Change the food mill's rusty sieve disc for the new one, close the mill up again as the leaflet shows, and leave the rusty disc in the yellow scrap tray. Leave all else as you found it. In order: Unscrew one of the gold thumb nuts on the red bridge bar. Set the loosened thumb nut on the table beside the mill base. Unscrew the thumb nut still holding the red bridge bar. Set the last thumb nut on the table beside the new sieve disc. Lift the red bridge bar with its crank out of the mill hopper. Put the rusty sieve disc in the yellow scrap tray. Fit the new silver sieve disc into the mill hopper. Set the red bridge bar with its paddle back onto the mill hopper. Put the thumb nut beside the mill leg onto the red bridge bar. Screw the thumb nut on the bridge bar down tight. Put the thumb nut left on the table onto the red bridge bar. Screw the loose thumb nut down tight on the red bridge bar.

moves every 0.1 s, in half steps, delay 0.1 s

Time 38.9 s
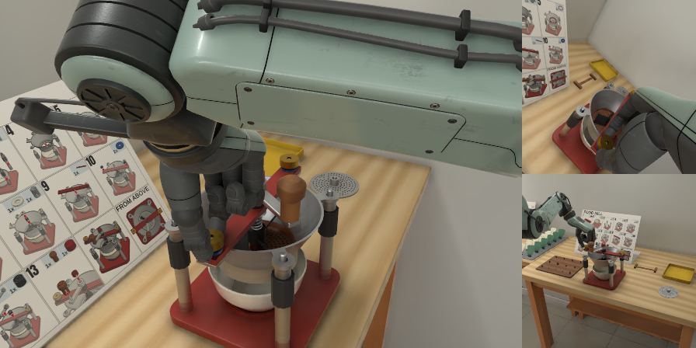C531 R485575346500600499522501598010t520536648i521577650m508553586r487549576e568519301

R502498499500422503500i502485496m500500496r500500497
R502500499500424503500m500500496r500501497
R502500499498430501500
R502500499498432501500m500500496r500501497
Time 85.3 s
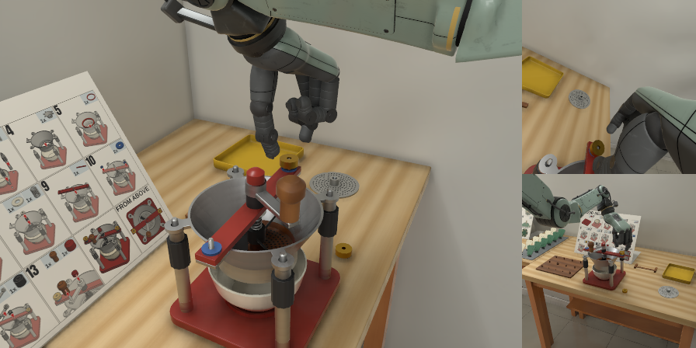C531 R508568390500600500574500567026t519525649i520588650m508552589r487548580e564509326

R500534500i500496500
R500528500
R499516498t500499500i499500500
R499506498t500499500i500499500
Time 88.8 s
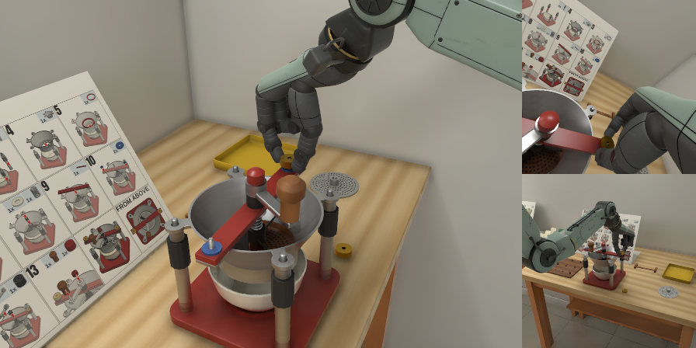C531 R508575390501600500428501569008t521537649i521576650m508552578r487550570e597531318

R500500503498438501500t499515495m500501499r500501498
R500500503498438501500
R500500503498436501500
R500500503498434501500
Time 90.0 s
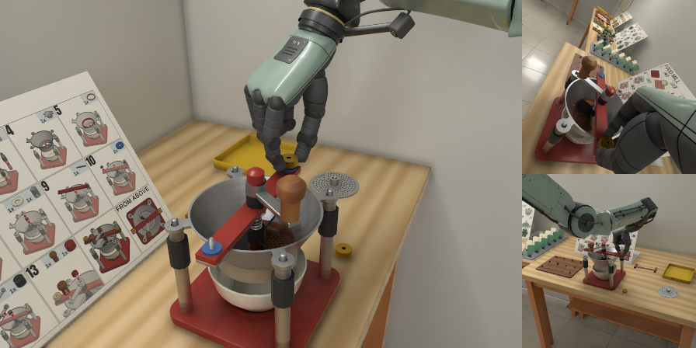C531 R508575391500600501425501434009t521537648i521576650m508554576r487551567e582509349

R499500498500464500500
R499498498500468500500
R499498498499478498500
R499500498499490498500
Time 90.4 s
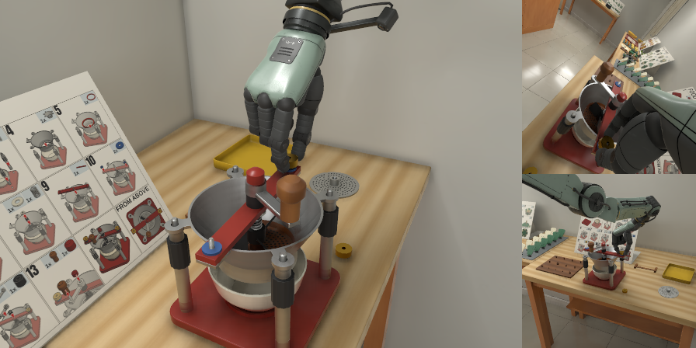C531 R508575391500600501447501415009t521537648i521576650m508554576r487552567e574496356

hold
hold
Rt499511497i502490497
R499498498500502500500t500504499i501497499
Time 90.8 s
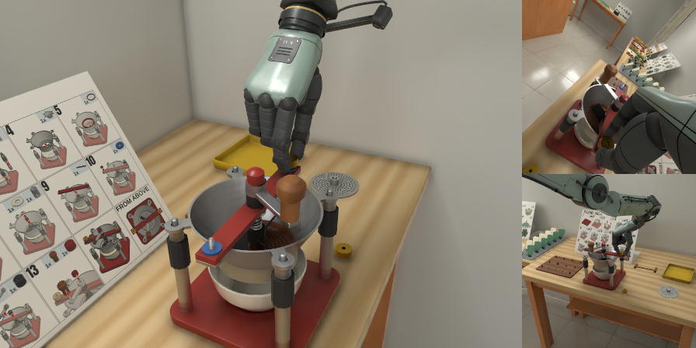C531 R508575391500600501451501413009t520537648i521576650m508554576r487552567e572492358

R499498498500506500500t501500500i500501500
R499500498499510498500t500499500
R499500498500520500500
R499500498500530500500t499500500i500501500
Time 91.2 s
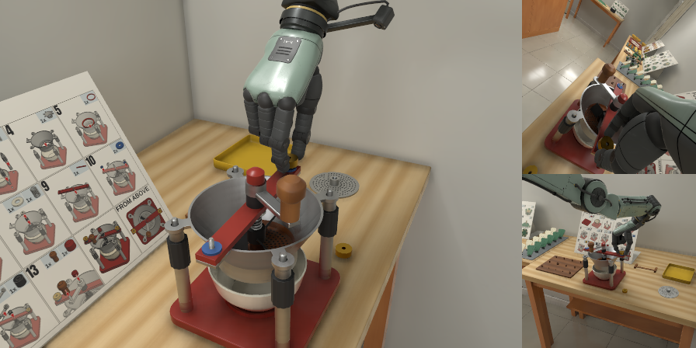C531 R508575391501600500447501415012t521535649i521577650m508554576r487552567e573495356

R502502499500540500500t500498500i499503500
R500500500500548500500t500497500i499505500
R502500499500552500500t500498499i499503500
R500500500500558500500t500498500i500501500m500499504r500498504
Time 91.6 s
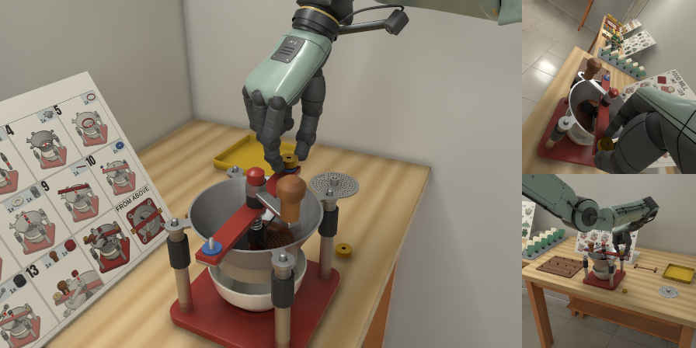C531 R508574391501600500425501434015t520532649i520580650m508554576r487552567e582508349

R502502499500566500500m500499508r500497507
R502502499501572502500t499499500i500501500m500498509r500497508
R500502500501574502500m500498505r500499507
R500502500501572502500m500499504r500500505
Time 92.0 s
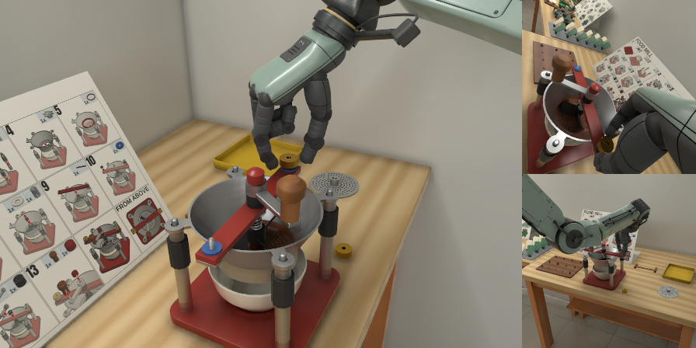C531 R508575391501600500402501478017t520530649i520581650m509552583r487549574e591522336

R500502500500568500500m499501504r500500504
R500502500502564499500
R499500498502562499500
R500500500503560500500m500501501
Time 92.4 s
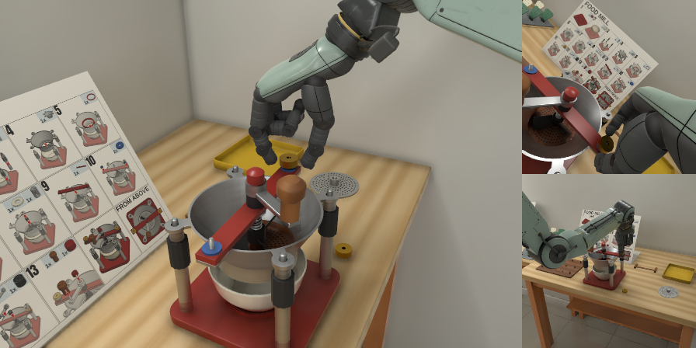C531 R508575390501600499405501531018t519530648i520583650m508552588r487549579e597529325

R500500500503560500500
R502502499502560499500
R500502500502560499500
R500502500502562499500
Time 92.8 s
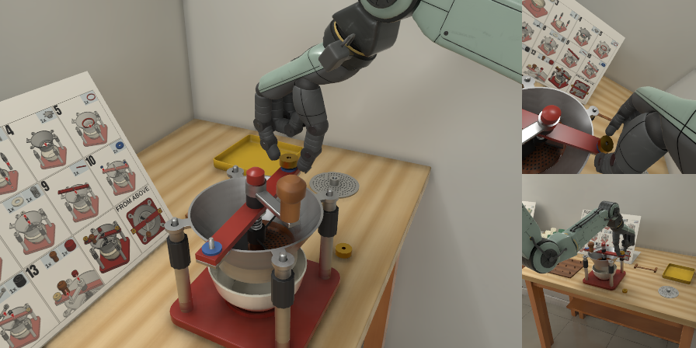C531 R508574390500600499429501570018t519530648i520583650m508552589r487549580e598532318

R499502498500562497500
R497502500500564497500
R498502501500566497500
R498500501500568497500
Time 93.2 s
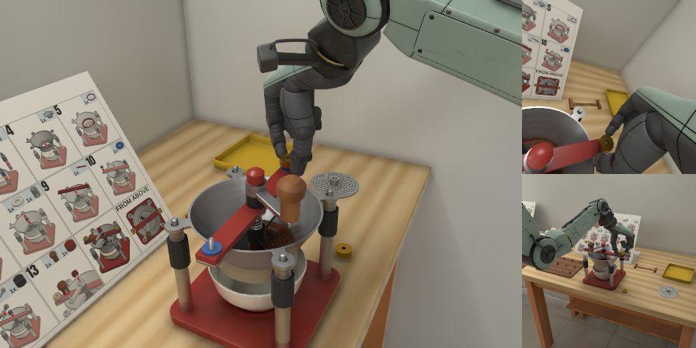C531 R508575390499600499470501595018t519530648i520583650m508552589r487549580e593530316

R500500500500570497500
R500500500500574497500
R500500500500574497500
R499498498499572496500
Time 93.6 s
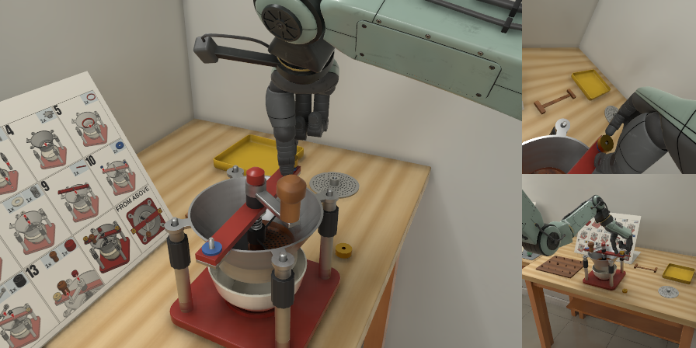C531 R508575390498600499524501597018t519530648i520583650m508552589r487549580e581524318

R499498498499568496500
R500498500500558497500
R502498499499542498500
hold
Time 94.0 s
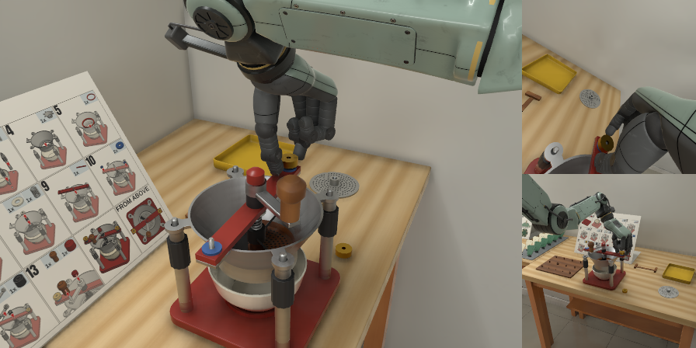C531 R508575390499600500568501573018t519530648i520583650m508552589r487549580e567512324

R500496500499504498500
hold
hold
R500502500t500502500i500498500
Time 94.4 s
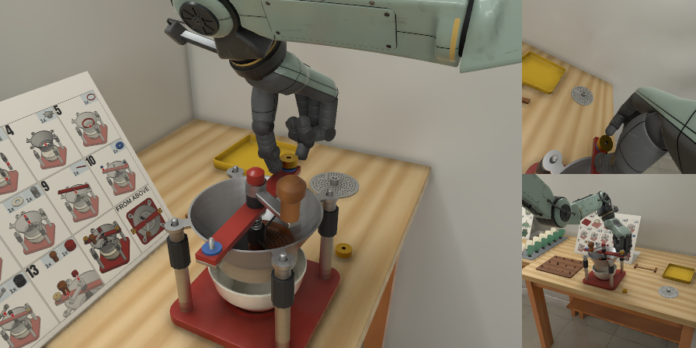C531 R508574390499600500574501567018t519530648i520583650m508552589r487549580e564509326

R500502500500498500500t500504500i500496500
hold
R501500502500498500500t500504500i500496500
R501500502500496500500t500503500i500496500
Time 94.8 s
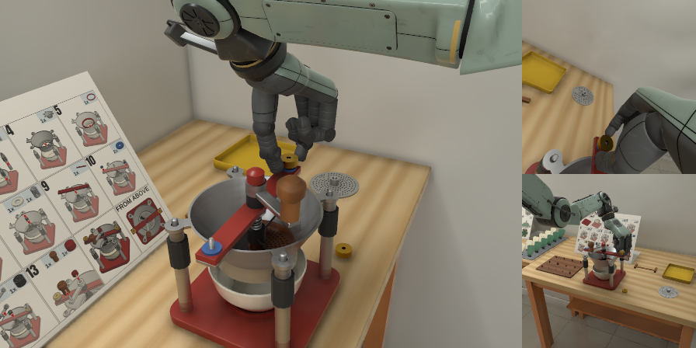C531 R508575390499600499574501568014t520533648i520580650m508552589r487549580e564509326

R500500500500490500500t500500501i501496500
R500500500500474500500t500500499i500499500
R500500500500460500500t500506498i501494498m500500499r500500499
R499500498500444500500t501512497i501489497m500500496r500500496
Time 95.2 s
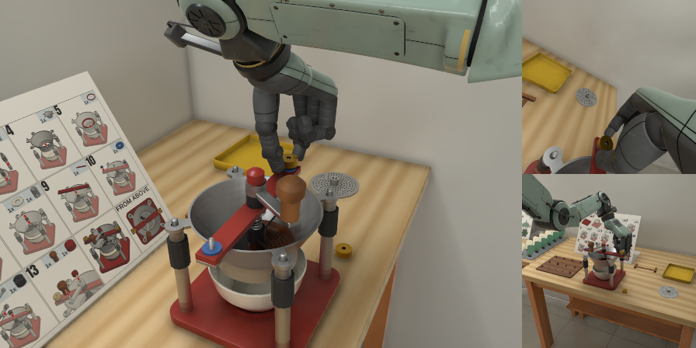C531 R508575390499600499566501575012t520534649i521578650m508552589r487549580e567512324

R500500500500430500500t501515497i502486496
R502500499501426502500t501513497m500500496r500500496
R502500499501426502500t500513496i502486496m500500496r500500497
R501500502500428503500m500500496r500500497
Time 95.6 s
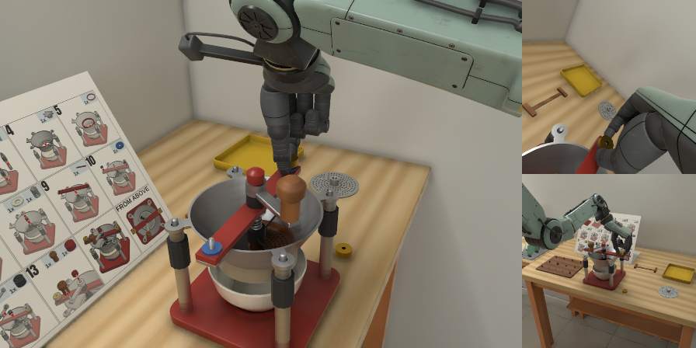C531 R508575390500600499523501597008t521537648i521576650m508553585r487549576e580524318

R501500502500432503500m500500496r500500497
R500500500501434502500m500500496r500501497
R500500500500436500500
R500500500498438501500m500500497r500501497
